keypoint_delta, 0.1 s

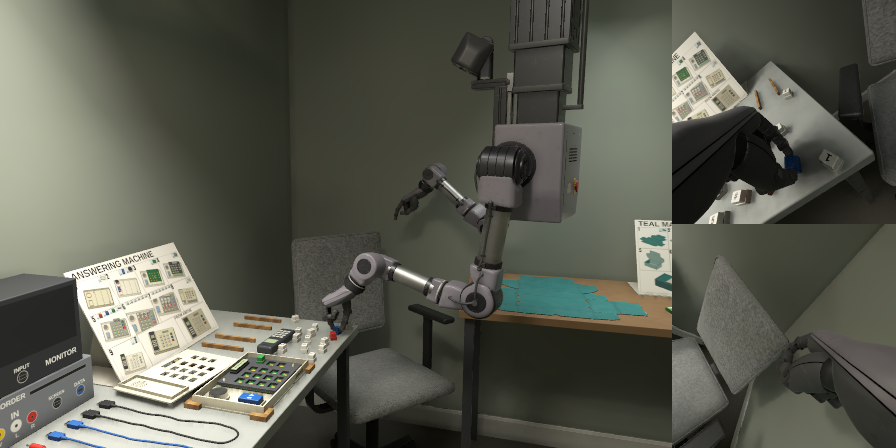R 309 286 2120, 0 100 0, -83 0 55, 0, tips 33 78 94, 26 110 121, 5 40 64, -11 37 59, -27 36 54. L -2 519 1464, 0 100 0, 94 1 -33, 6, tips 15 -31 125, 22 -61 126, 5 -43 74, -11 -40 66, -27 -37 59. Base. Camera 543, 0 14 99, 100 1 0

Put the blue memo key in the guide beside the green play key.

R500500500t500500500i500500500m500500500r500500500l500500500 L500500500494500502506501498t501495498i500505497m500500497r500500497l500500498 B500500500
